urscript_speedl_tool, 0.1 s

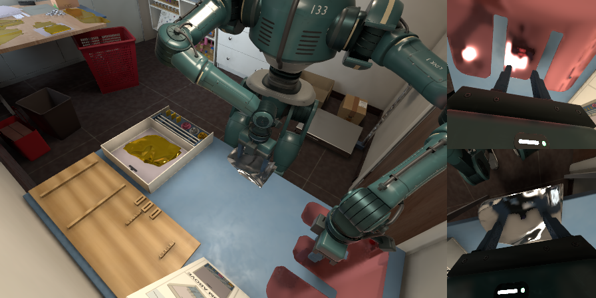R 146 578 475, 0 100 0, 80 0 -60, 85. L 280 544 178, 1 100 0, -58 0 -81, 40. Base. Camera 1371, 6 74 67, 100 -8 0

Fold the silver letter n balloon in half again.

speedl(in_tool([0.001, -0.003, -0.090, -0.01, -0.03, 0.02]), a=5) # right
rq_move(58) # right
speedl(in_tool([0.000, 0.000, 0.000, 0.00, 0.00, 0.00]), a=5) # left
rq_move(161) # left
set_base([0.000, 0.000, 0.00])
